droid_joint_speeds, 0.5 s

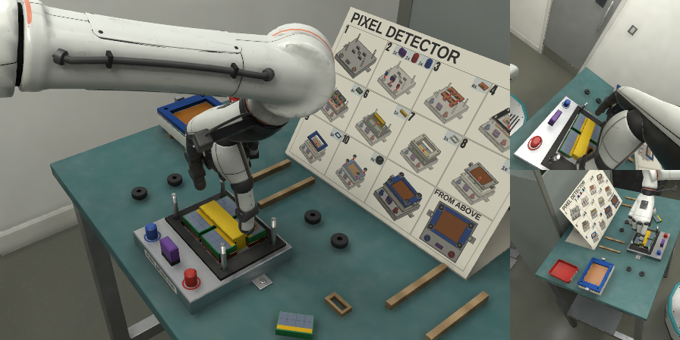R joints 24 8 100 6 99 -139, 517 -67 95, 0 0 -100, 24 97 0, 71, tips 22 4 177, 22 130 179, 9 62 104, -14 57 93, -30 56 83. Torso joints 355. Base. Camera 68 -517 611, 61 52 -59, 64 -77 -2

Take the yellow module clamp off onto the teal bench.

[0.00, 0.01, 0.03, 0.02, -0.04, 0.00, 0.44, 0.000, 0.000, 0.000, 0.000, 0.000, 0.000, 0.000, 0.000, 0.000, 0.000, 0.000, 0.000, 0.000, 0.000, 0.000, 0.000, 0.000, 0.000, 0.000]
